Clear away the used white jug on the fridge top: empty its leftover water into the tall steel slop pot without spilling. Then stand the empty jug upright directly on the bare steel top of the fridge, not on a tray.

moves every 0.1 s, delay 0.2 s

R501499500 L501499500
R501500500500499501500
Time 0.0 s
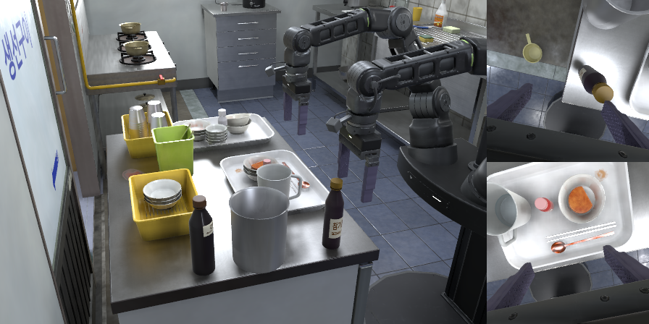C528 R539643584500600500473500596110e617570618 L566643489500600500473500596110e649569505

R501500499500498501500
R502500496499497502500
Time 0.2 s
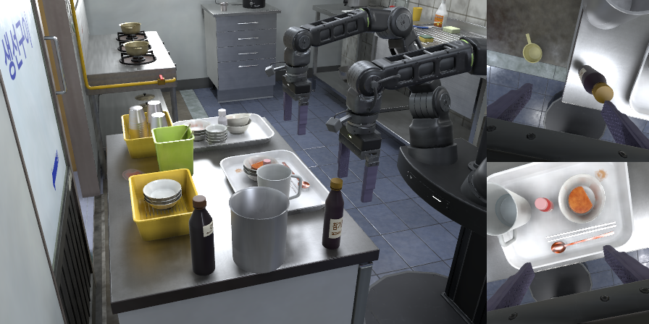C528 R539644584500600500472500596110e617570618 L566643489500600500473500596110e649569505

R501500494499495504500
R501501492498492506500
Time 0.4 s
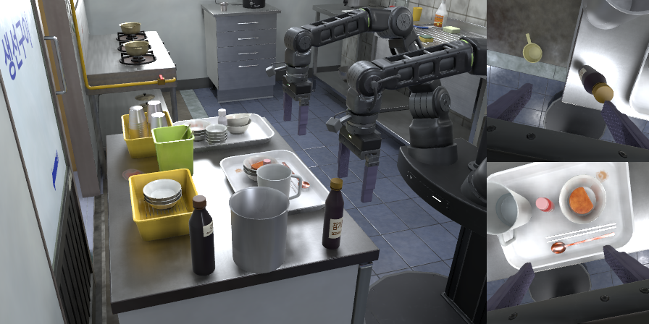C528 R539644583498600499470500595110e618570618 L566643489500600500473500596110e649569505

R502502490497491507500
R502504488496490508500
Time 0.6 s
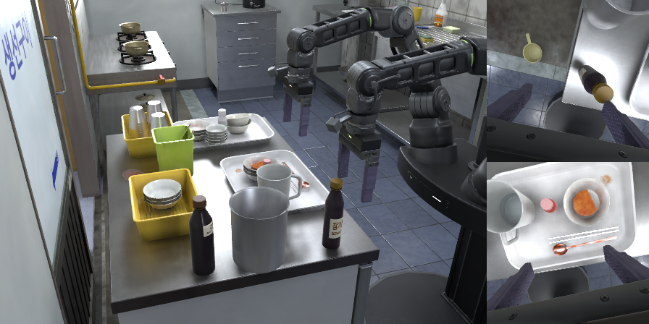C528 R539644582494600498464500593110e620569619 L566643489500600500473500596110e649570505

R502505486496488509500
R501506484495487510500
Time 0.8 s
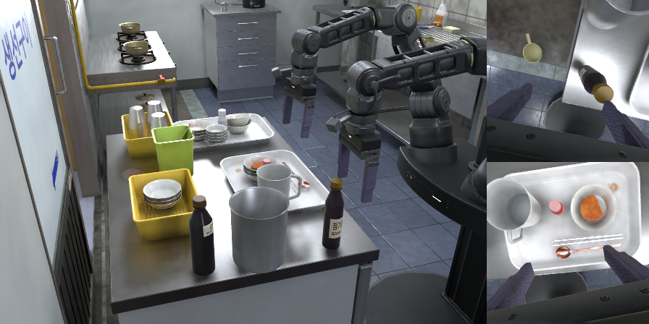C528 R540645579489599494458500591110e622567621 L566643489500600500473500596110e649570505

R502507482494488511500
R502509482493489511500
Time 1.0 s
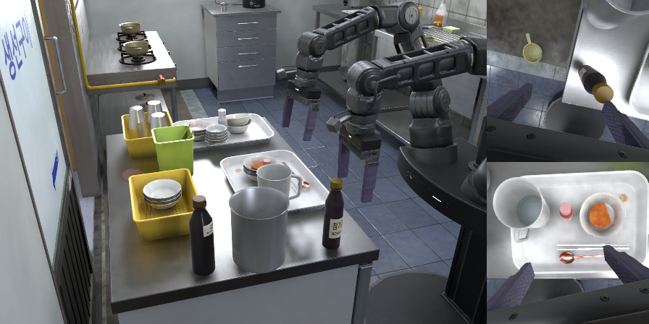C528 R540646576484598491451500587110e624567622 L566643489500600500473500596110e649570505

R502510480492489511500
R500512480491490511500
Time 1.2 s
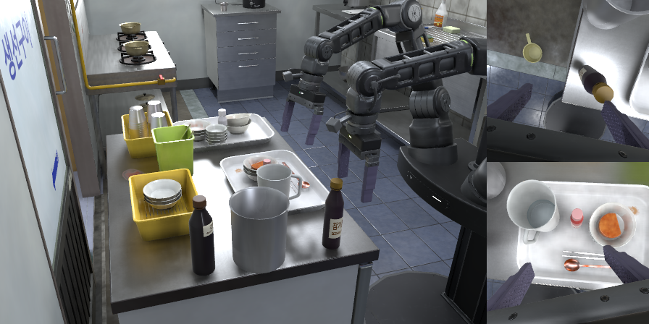C528 R540649571475595483441499581110e628565626 L566643489500600500473500596110e649570505

R500513481490492511500
R500512481490495511500
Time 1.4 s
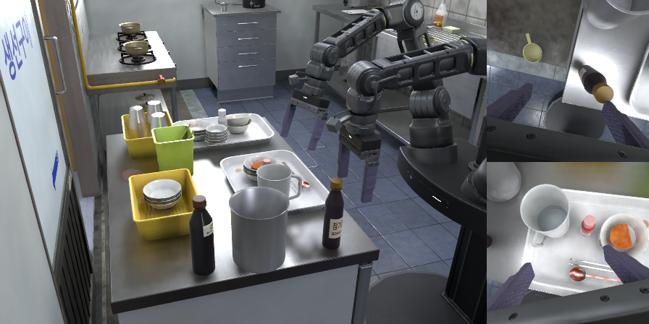C528 R540652567469592475435499576110e629565628 L566643489500600500473500596110e649570505

R500512481490498511500
R498513482490500511500
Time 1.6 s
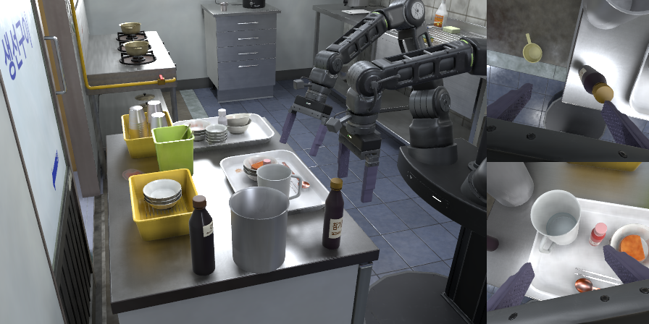C528 R540655562463587466432499573110e630565630 L566643489500600500473500596110e649570505

R497513484490502511500
R496513486490505511500
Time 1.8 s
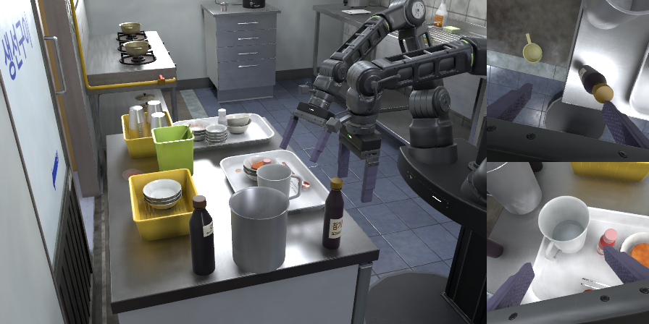C528 R539658558456581460432499573110e630565630 L566643489500600500473500596110e649570505

R497512487491507510500
R497511487491508509500
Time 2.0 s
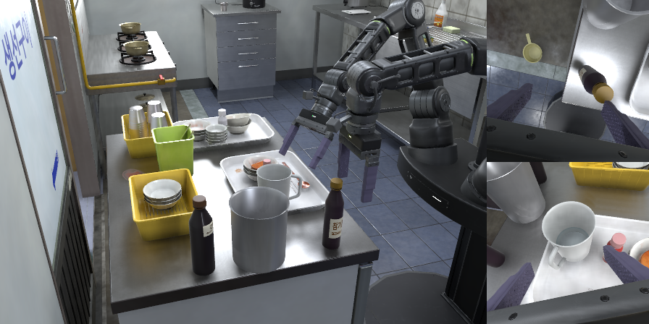C528 R538661555448574456434499575110e630565628 L566643489500600500473500596110e649570505

R495509489492509510500e504497455
R492508493493511511500
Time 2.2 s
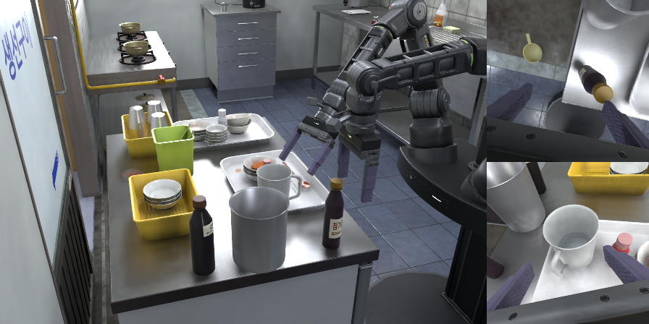C528 R537664552441567454439500579110e631564620 L566643489500600500473500596110e649570505

R491507496494512510500
R492506497495511509500
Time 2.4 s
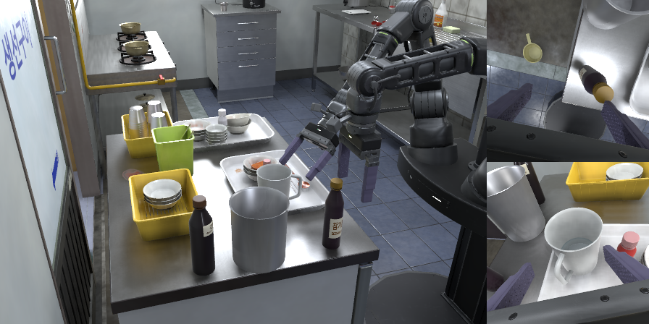C528 R536666550433559456445500584110e632564610 L566643489500600500473500596110e649569505

R493506498496510509500
R494505499497509508500
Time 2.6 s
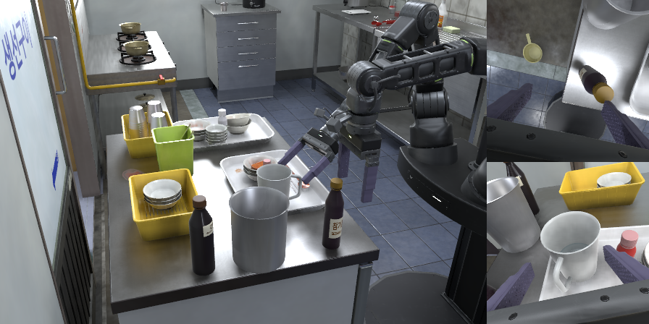C528 R534667549426553459452501588110e632565601 L566643489500600500473500596110e649569505

R496503499498507506500
R497501500498505505500
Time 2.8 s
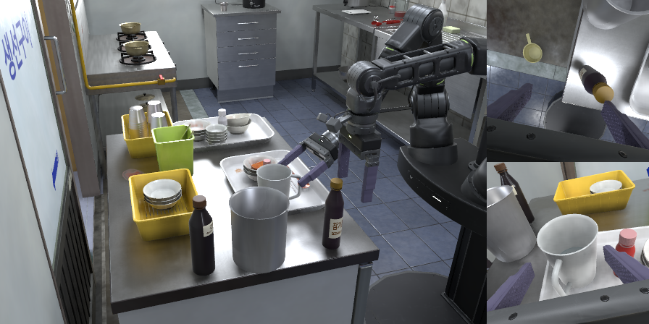C528 R532668549420548464459500591110e633567593 L566643489500600500473500596110e649569505

R498501500499504504500
hold
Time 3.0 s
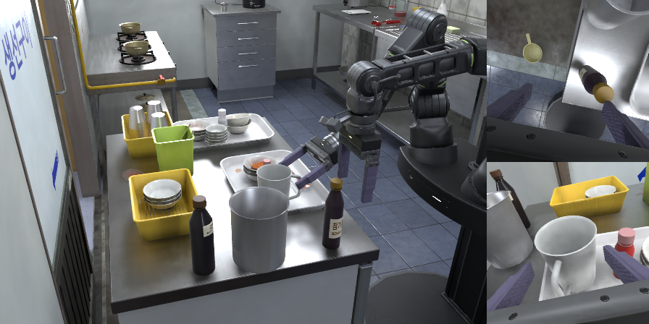C528 R531669549417545466462500592110e633568590 L566643489500600500473500596110e649569505

hold
hold
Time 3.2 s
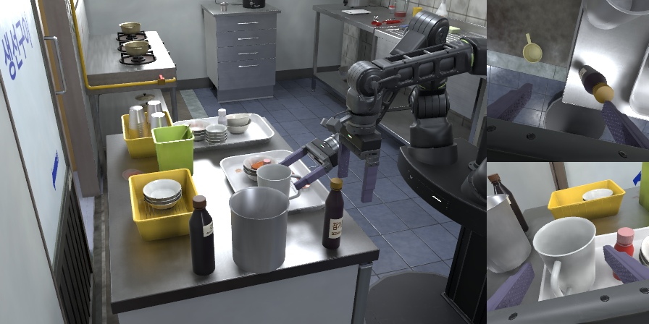C528 R531669548416543468464500593110e633570587 L566643489500600500473500596110e649569505

hold
hold
R501499501
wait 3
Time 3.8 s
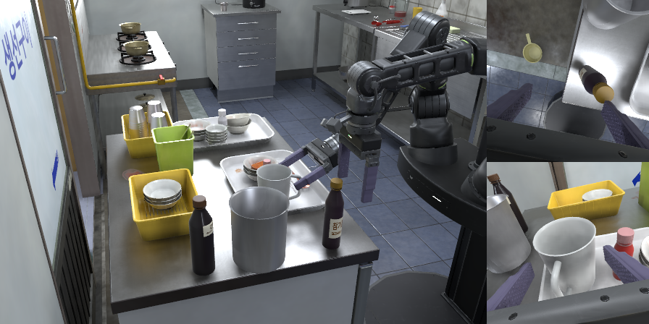C528 R531669549416543468464499593110e633570586 L566643489500600500473500596110e649569505

R499501500
R496503499
R494504498
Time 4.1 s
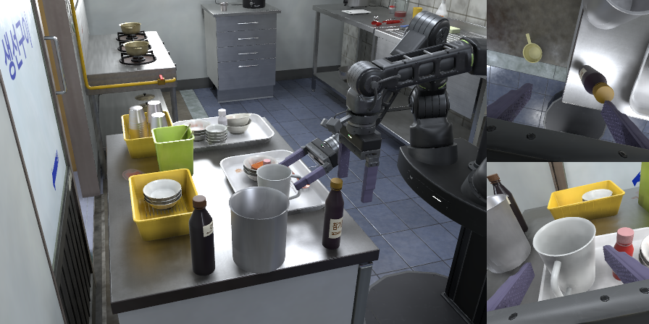C528 R531669549416543468464499593110e633570586 L566643489500600500473500596110e649569505

R492504496
R490505495
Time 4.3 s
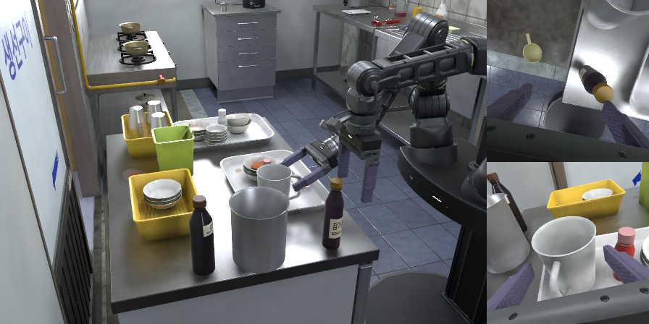C528 R529670548416543468464499593110e632571585 L566643489500600500473500596110e649569505

R489505497
R490506498
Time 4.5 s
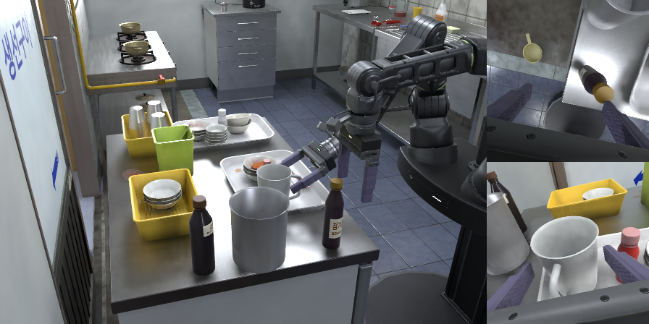C528 R527672547415543468464499593110e630573583 L566643489500600500473500596110e649569505

R489506497
R488505496
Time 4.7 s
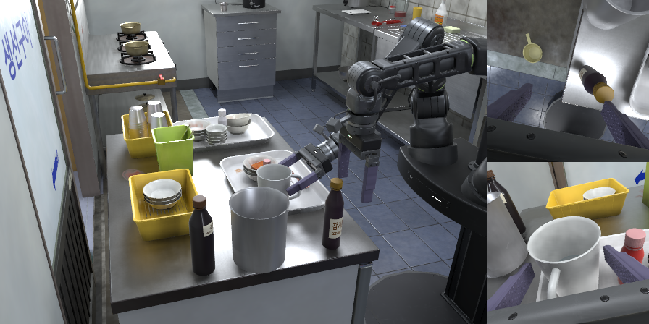C528 R524673546415543468464499593110e628574582 L566643489500600500473500596110e649569505

R490504497
R493503497499500500500
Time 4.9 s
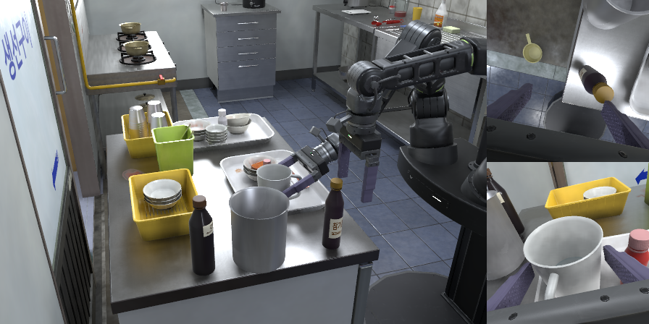C528 R521675545415543468464499593110e626576581 L566643489500600500473500596110e649569505

R495502498
R497500500
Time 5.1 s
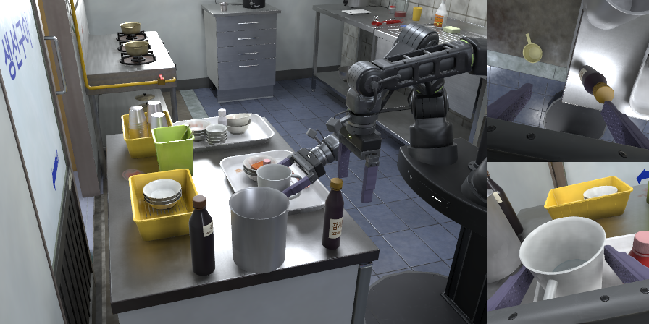C528 R519676544416543468464500593110e624577580 L566643489500600500473500596110e649569505

hold
hold
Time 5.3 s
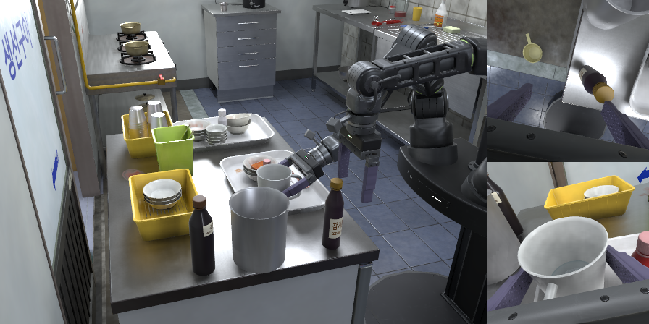C528 R519676544415542467464500593110e624578580 L566643489500600500473500596110e649569505

hold
R501499501500500500491
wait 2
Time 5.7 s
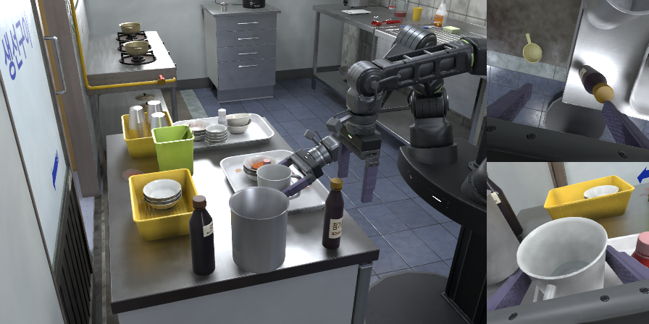C528 R518676544416543467464500593110e623578580 L566643489500600500473500596110e649569505

hold
hold
R500499500500500501491
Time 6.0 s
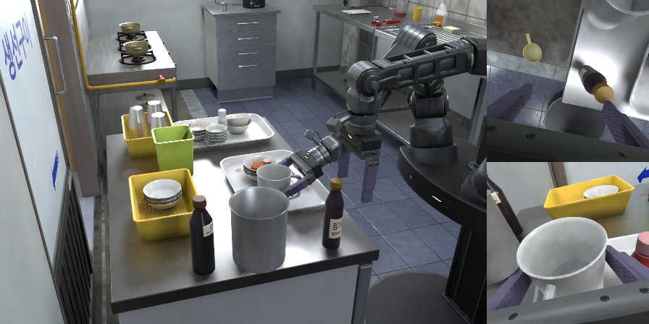C528 R518676544416543467464500593102e623578580 L566643489500600500473500596110e649569505

hold
R501500500500500500491
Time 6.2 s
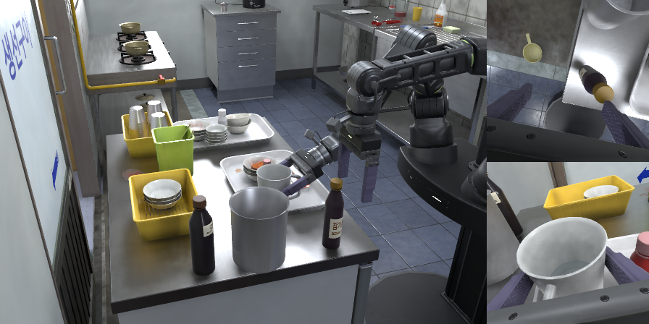C528 R518676544415542468464500593097e623578580 L566643489500600500473500596110e649569505

hold
hold
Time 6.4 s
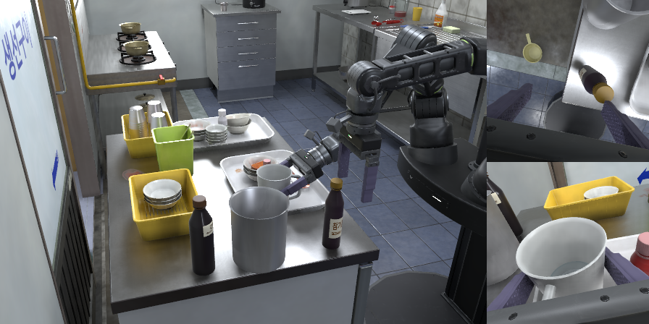C528 R518676544415542467464500593097e623578580 L566643489500600500473500596110e649569505

hold
hold
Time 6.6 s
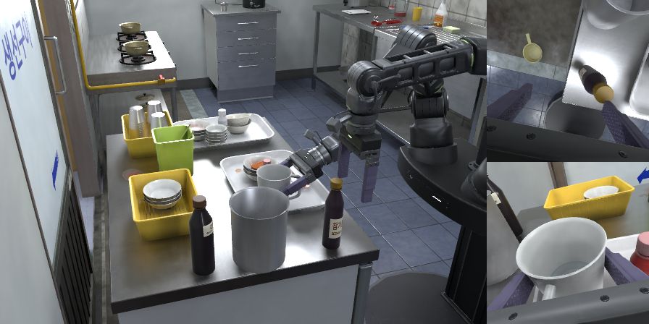C528 R518676544415542467464500593097e623578580 L566643489500600500473500596110e649569505

R502499501
R502497501
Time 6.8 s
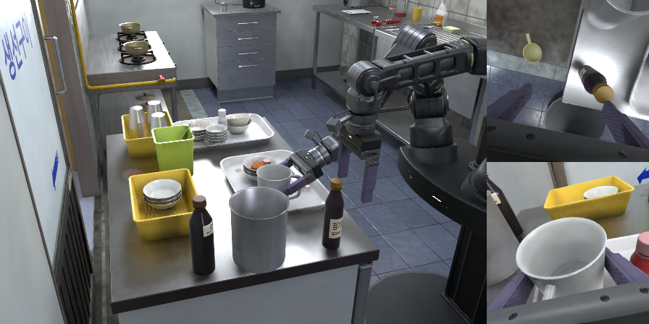C528 R518676544415542468464500593097e623578580 L566643489500600500473500596110e649569505

R502495501
R501493501
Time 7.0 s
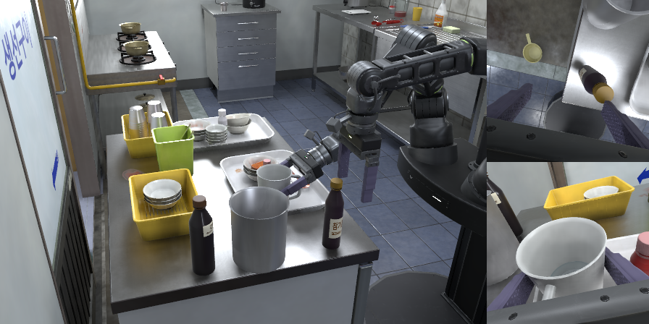C528 R519676544415542467464500593097e624578580 L566644489500600500473500596110e649569505

R501491501
R501490501
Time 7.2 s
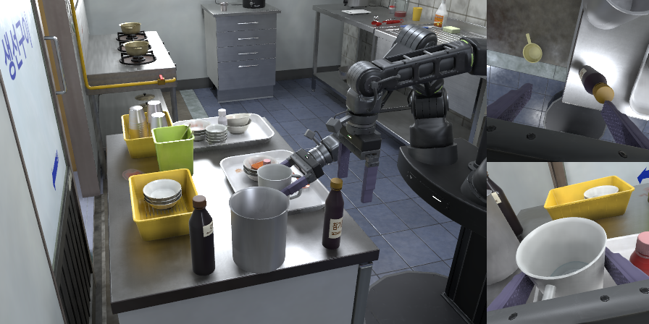C528 R519675544416543468464500593097e624577581 L566643489500600500473500596110e649569505

R501488500
R501487500
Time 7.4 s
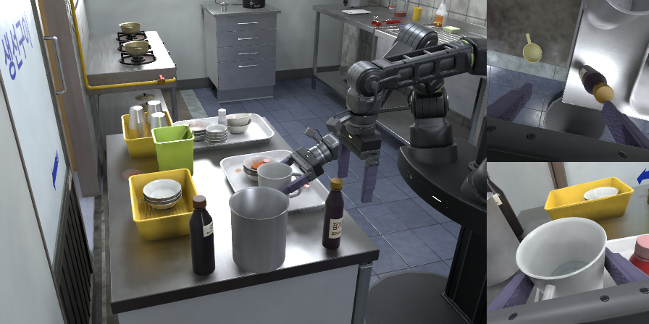C528 R519673544415542468464500593097e625576581 L566643489500600500473500596110e649569505

R500486501e507496502
R500485501e507495503
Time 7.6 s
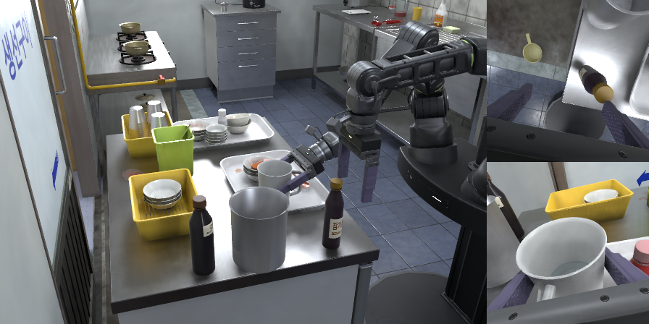C528 R519671544415542468464500593097e626575583 L566643489500600500473500596110e649569505

R499484499
R498484499
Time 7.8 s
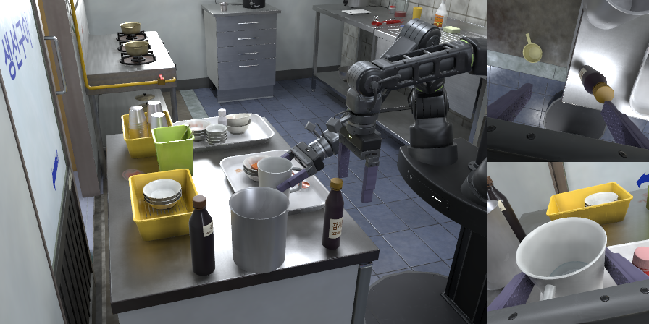C528 R519669544415542468464500593097e627574583 L566643489500600500473500596110e649569505

R498483499500498501500
R497481498500497501500
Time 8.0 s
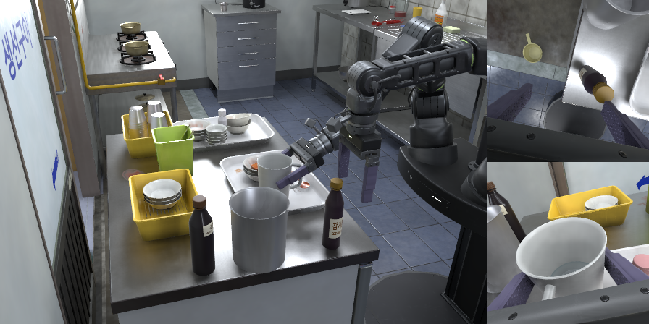C528 R518665544415543468464500593097e629572585 L566643489500600500473500596110e649569505

R496482498500497500500
R495483497500497500500
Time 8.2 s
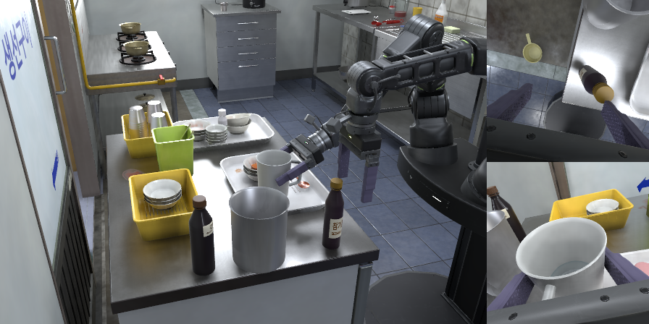C528 R518661543416542466462500593097e629571588 L566643489500600500473500596110e649569505

R495483496500496500500
R495483495500496501500
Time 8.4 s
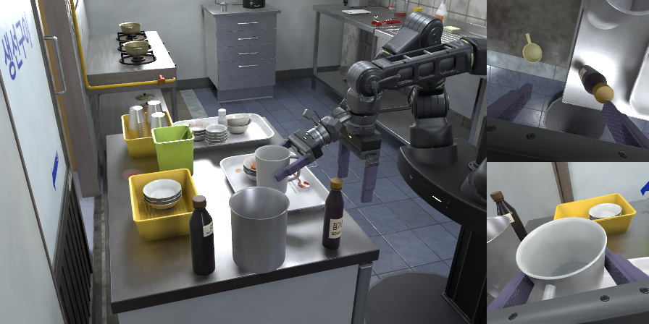C528 R516658543417542464460500592097e629569590 L566643489500600500473500596110e649569505

R494482494501495501500
R493482492502495501500
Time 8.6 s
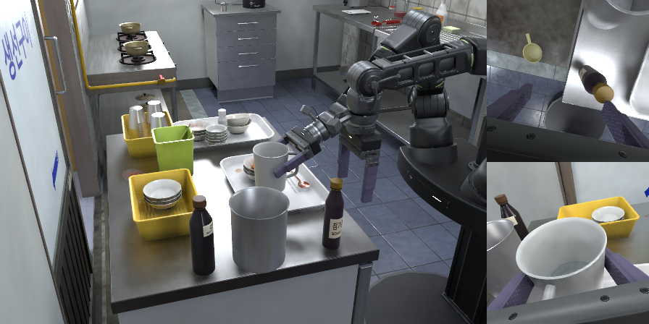C528 R515654541418542462458500591097e629569593 L566643489500600500473500596110e649569505

R491483492502495502500
R490484491503494503500
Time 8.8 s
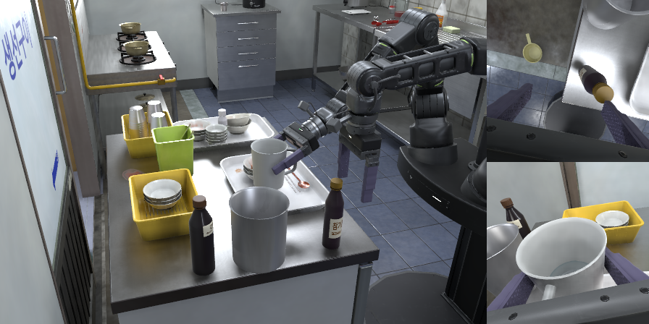C528 R513651540419542459454498589097e628568596 L566643489500600500473500596110e649569505

R489486490504493503500
R489487489504494503500
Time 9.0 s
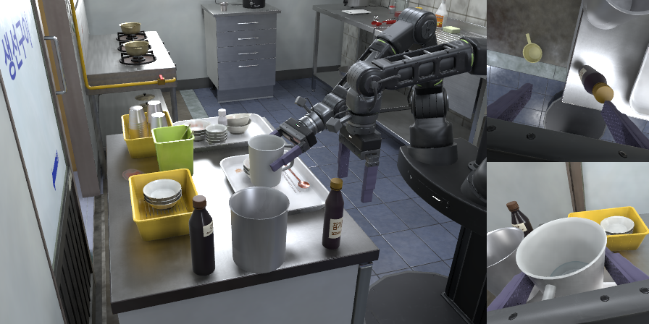C528 R511648538420542457451496587097e626568598 L566643489500600500473500596110e649569505

R489488488505494503500
R489488486506493504500
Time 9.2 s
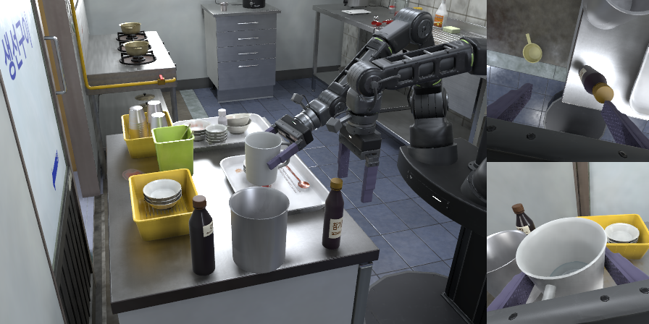C528 R508645535422542454447492584097e624569599 L566643489500600500473500596110e649569505

R488489485506493505500
R486490485505493505500
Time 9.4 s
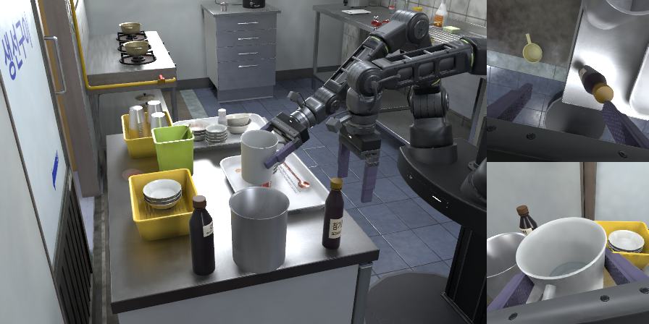C528 R505643532423542452443487581097e621570599 L566643489500600500473500596110e649569505

R485490484506493506500
R485490483506493506500
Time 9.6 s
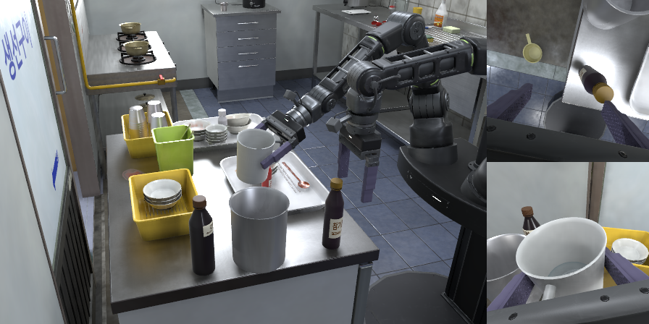C528 R502641528424542450439481577097e618572600 L566643489500600500473500596110e649569505

R486491482506493506500
R487493482506493506500
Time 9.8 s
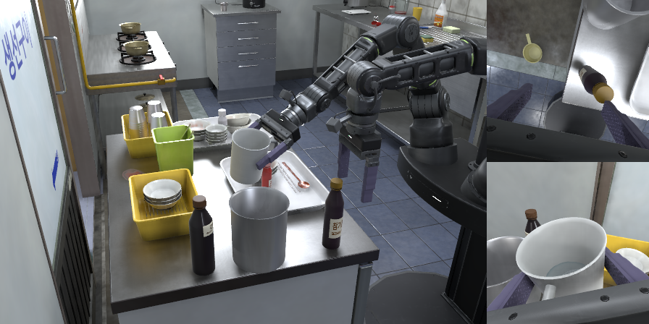C528 R499639525425541448436474572097e614574599 L566643489500600500473500596110e650569505

R488494483506493507500
R489495484506493507500
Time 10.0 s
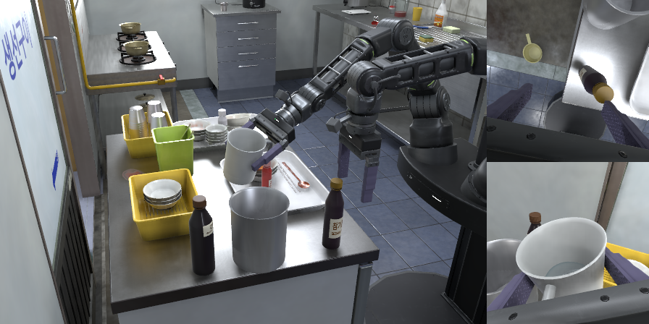C528 R495638521426540446433468568097e610577599 L566643489500600500473500596110e650569505

R491496484506493507500
R491496484505494507500
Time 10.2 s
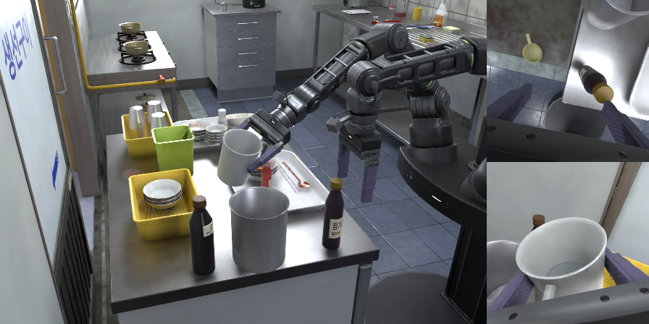C528 R492637516427539444432462562097e607580599 L566643489500600500473500596110e650569505

R492496484505494507500
R493496484505494507500
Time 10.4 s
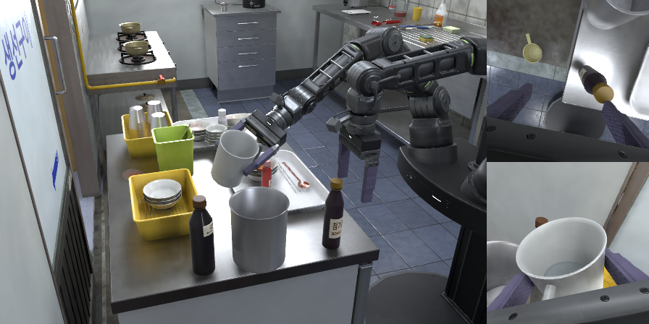C528 R490636514428539443431457558097e605582599 L566643489500600500473500596110e650569505

R493496486504495507500
R494497487504495507500
